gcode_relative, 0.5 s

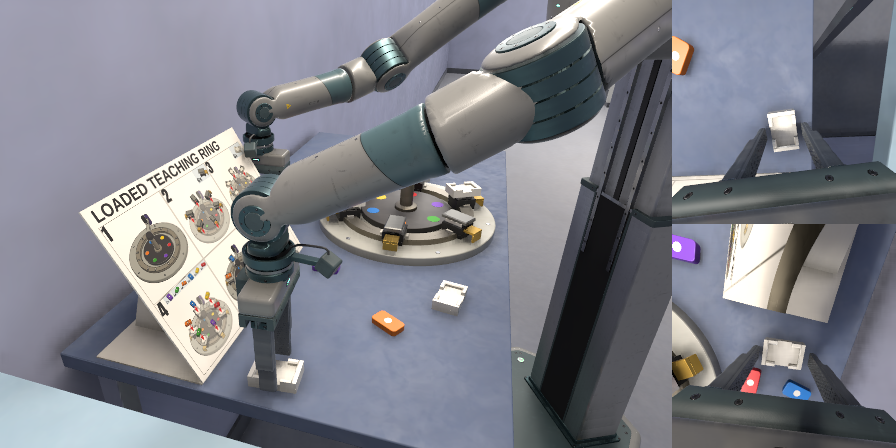R 715 -196 29, 0 0 -100, 93 -38 0, 90. L 718 306 29, 0 0 -100, 36 93 0, 64. Base. Camera 730 850 546, -16 -87 -46, -98 17 1

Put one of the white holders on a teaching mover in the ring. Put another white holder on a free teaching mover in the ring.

T1 G91 G1 X-0.5 Y0.8 Z-5.6
T2 G91 G1 X0.7 Y-0.8 Z-6.2
